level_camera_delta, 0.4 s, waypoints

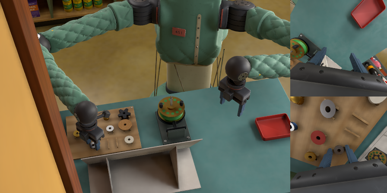R -270 1494 1057, 0 100 0, 78 0 -63, 41. L 282 1311 1089, 0 100 0, 68 0 -73, 75. Camera 1514, -3 75 66, 100 4 0

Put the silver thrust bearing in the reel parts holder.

R500496499500500500500 L500500500500500500500
